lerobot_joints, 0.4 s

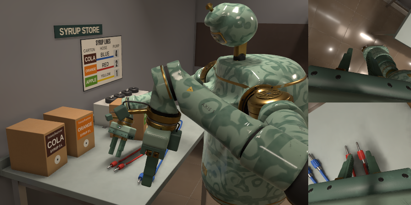R joints 48 59 -57 115 84 -74 25, 470 -225 918, 33 34 -88, 71 -70 0, 32. L joints 82 80 -52 130 141 -125 79, 366 338 1133, 19 -6 -98, -26 -97 1, 35. Torso joints 354. Base. Camera 406 908 1460, -8 -96 -28, -100 8 1
{"right_j1.pos": 48.1, "right_j2.pos": 58.9, "right_j3.pos": -56.7, "right_j4.pos": 115.3, "right_j5.pos": 84.2, "right_j6.pos": -73.9, "right_j7.pos": 24.5, "right_grip.pos": 29, "left_j1.pos": 82.1, "left_j2.pos": 79.9, "left_j3.pos": -52.0, "left_j4.pos": 130.1, "left_j5.pos": 141.3, "left_j6.pos": -124.6, "left_j7.pos": 79.1, "left_grip.pos": 32, "t1.pos": 354.4, "forward.pos": 0.0, "left.pos": 0.0, "turn_left.pos": 0.0}

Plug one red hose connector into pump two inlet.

{"right_j1.pos": 47.8, "right_j2.pos": 58.6, "right_j3.pos": -56.8, "right_j4.pos": 113.9, "right_j5.pos": 85.2, "right_j6.pos": -72.9, "right_j7.pos": 20.6, "right_grip.pos": 29, "left_j1.pos": 82.1, "left_j2.pos": 79.9, "left_j3.pos": -52.0, "left_j4.pos": 130.1, "left_j5.pos": 141.3, "left_j6.pos": -124.6, "left_j7.pos": 79.1, "left_grip.pos": 32, "t1.pos": 354.4, "forward.pos": 0.0, "left.pos": 0.0, "turn_left.pos": 0.0}
